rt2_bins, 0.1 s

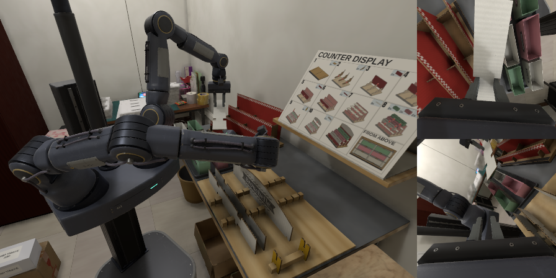R 355 226 221, -90 25 -36, 43 36 -83, 18. L 82 573 212, -3 3 -100, -78 -63 0, 31. Base. Camera 759 -250 585, -60 64 -47, 75 67 -4

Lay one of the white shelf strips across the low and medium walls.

0 131 124 129 135 117 134 213 127 134 126 127 127 142 255 128 128 128
